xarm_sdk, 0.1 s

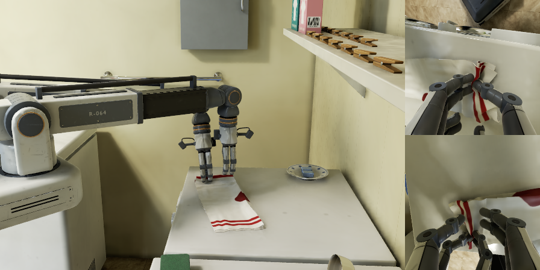R 655 -269 54, 0 0 -100, -57 -82 0, 25, tips 0 -22 146, 12 20 147, -12 20 146. L 600 -228 22, -14 -31 -94, 59 74 -33, 0, tips 0 10 143, 12 -5 145, -12 -5 145. Camera -296 -1256 575, 62 73 -28, 76 -65 -1
right.set_servo_cartesian([655.2, -268.8, 54.1, 180.0, 0.3, -34.5])
right.set_gripper_position(170)
right.move_thumb(0.0, -21.9, 145.7)
right.move_index(11.5, 20.3, 146.9)
right.move_middle(-11.5, 20.4, 146.2)
left.set_servo_cartesian([599.5, -227.8, 21.9, -160.7, 4.5, 143.0])
left.set_gripper_position(0)
left.move_thumb(0.0, 10.1, 143.2)
left.move_index(11.5, -5.1, 144.7)
left.move_middle(-11.5, -5.2, 144.8)

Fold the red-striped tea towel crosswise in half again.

right.set_servo_cartesian([662.3, -259.5, 51.8, 180.1, 0.0, -37.8])
right.set_gripper_position(171)
right.move_thumb(0.0, -21.4, 145.3)
right.move_index(11.5, 20.7, 146.1)
right.move_middle(-11.5, 20.6, 146.3)
left.set_servo_cartesian([599.2, -227.9, 22.0, -160.7, 4.5, 143.0])
left.set_gripper_position(4)
left.move_thumb(0.0, 7.9, 142.4)
left.move_index(11.5, -3.2, 143.9)
left.move_middle(-11.5, -3.3, 144.0)
